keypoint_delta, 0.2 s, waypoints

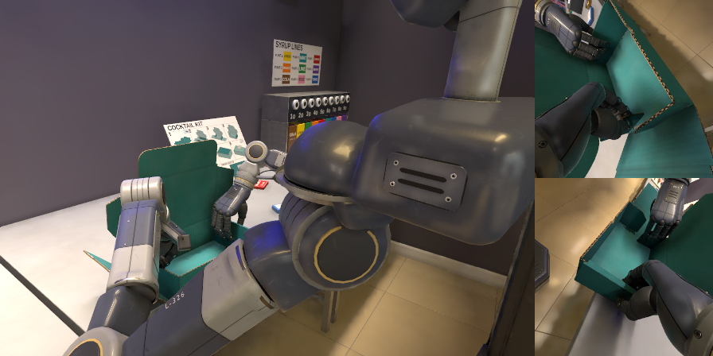R -76 445 840, 2 100 2, -65 3 -76, 9, tips 16 37 122, 21 61 125, 4 62 125, -13 63 120, -28 60 109. L -230 437 670, -41 91 8, -49 -14 -86, 0, tips 16 -38 124, 22 -51 125, 4 -50 125, -12 -47 120, -28 -49 110. Base. Camera 1368, 1 31 95, 100 -4 0

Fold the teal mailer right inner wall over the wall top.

R500501501494500493506500507t501519493i499485495m501492497r500500500l501498499 L500507501501500497501500497t506466482i497521490m500503499r501501500l500500500 B500500500
